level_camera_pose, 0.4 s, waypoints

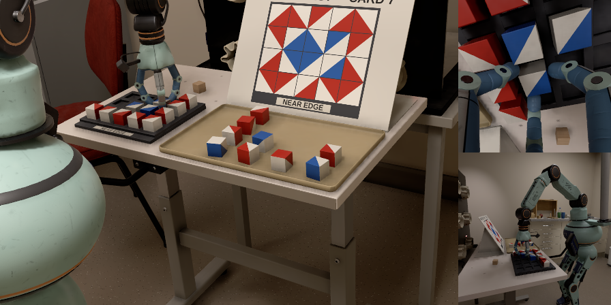R -218 551 1398, 0 100 -2, -19 2 98, 39, tips 0 -29 147, 23 13 147, -25 13 147. Base. Camera 1312, -4 45 89, 100 9 0
R446638599500600498481502598039t500500500i500500500m500500500 B500500500

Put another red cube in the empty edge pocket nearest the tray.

R446637600500600498481502598045t500498500i504502500m498501500
